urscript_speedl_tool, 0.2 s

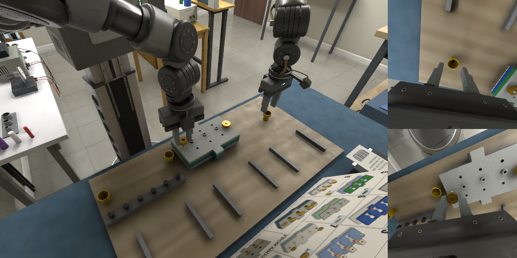R -34 459 416, 0 100 0, 89 0 45, 26. L 269 482 596, 0 100 1, -81 0 -59, 42. Camera 554, 0 71 71, 100 1 0

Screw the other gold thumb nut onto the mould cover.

speedl(in_tool([-0.002, 0.000, 0.015, 0.00, 0.00, 0.00]), a=5) # right
rq_move(255) # right
speedl(in_tool([0.000, 0.000, 0.000, 0.00, 0.00, 0.00]), a=5) # left
rq_move(157) # left
